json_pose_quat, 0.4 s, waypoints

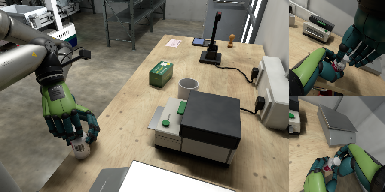R 488 92 103, 7 1 -100, 71 -71 4, 24, tips 16 28 124, 21 69 126, 3 66 125, -13 60 121, -27 62 109. L 488 91 58, 41 -80 -43, -90 -43 -7, 37, tips 18 -21 124, 22 -72 126, 3 -73 126, -12 -70 121, -28 -65 110. Camera 804 -209 502, -28 75 -59, 94 34 -1
{"right": {"position": [0.488, 0.092, 0.103], "rotation": [0.007, 0.923, 0.383, 0.034], "gripper": 0.024, "thumb": [0.016, 0.028, 0.124], "index": [0.021, 0.069, 0.126], "middle": [0.003, 0.066, 0.125], "ring": [-0.013, 0.060, 0.121], "little": [-0.027, 0.062, 0.109]}, "left": {"position": [0.488, 0.091, 0.058], "rotation": [0.260, 0.705, -0.467, 0.466], "gripper": 0.037, "thumb": [0.018, -0.021, 0.124], "index": [0.022, -0.072, 0.126], "middle": [0.003, -0.073, 0.126], "ring": [-0.012, -0.070, 0.121], "little": [-0.028, -0.065, 0.110]}}

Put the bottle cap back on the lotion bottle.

{"right": {"position": [0.486, 0.092, 0.102], "rotation": [0.006, 0.923, 0.383, 0.028], "gripper": 0.044, "thumb": [0.015, 0.017, 0.124], "index": [0.021, 0.080, 0.125], "middle": [0.003, 0.079, 0.125], "ring": [-0.013, 0.075, 0.121], "little": [-0.027, 0.077, 0.109]}, "left": {"position": [0.489, 0.091, 0.056], "rotation": [0.262, 0.707, -0.465, 0.465], "gripper": 0.022, "thumb": [0.021, -0.067, 0.104], "index": [0.020, -0.044, 0.116], "middle": [0.004, -0.057, 0.121], "ring": [-0.012, -0.066, 0.120], "little": [-0.028, -0.066, 0.110]}}
